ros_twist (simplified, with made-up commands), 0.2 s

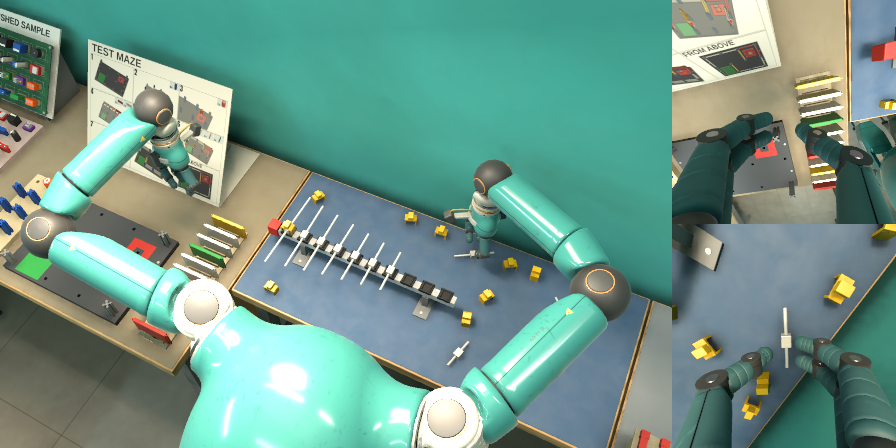R 560 -130 52, 0 1 -100, 85 53 0, 24, tips 0 -21 146, 12 20 146, -12 20 147. L 362 487 169, 0 1 -100, -28 -96 -1, 24, tips 0 21 145, 12 -20 146, -12 -20 147. Base. Camera -244 -263 1262, 49 30 -82, 45 -89 -5

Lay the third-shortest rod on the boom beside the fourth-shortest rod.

right_twist: {linear: {x: 0.010, y: 0.005, z: -0.071}, angular: {x: 0.00, y: 0.00, z: -0.05}}
right_gripper: {position: 0.024}
right_thumb: {thumb_x: 0.000, thumb_y: 0.000, thumb_z: 0.000}
right_index: {index_x: 0.000, index_y: 0.000, index_z: 0.000}
right_middle: {middle_x: 0.000, middle_y: 0.000, middle_z: 0.000}
left_twist: {linear: {x: 0.000, y: 0.000, z: 0.000}, angular: {x: 0.00, y: 0.00, z: 0.00}}
left_gripper: {position: 0.025}
left_thumb: {thumb_x: 0.000, thumb_y: 0.000, thumb_z: 0.000}
left_index: {index_x: 0.000, index_y: 0.000, index_z: 0.000}
left_middle: {middle_x: 0.000, middle_y: 0.000, middle_z: 0.000}
cmd_vel: {linear: {x: 0.000, y: 0.000}, angular: {z: 0.00}}
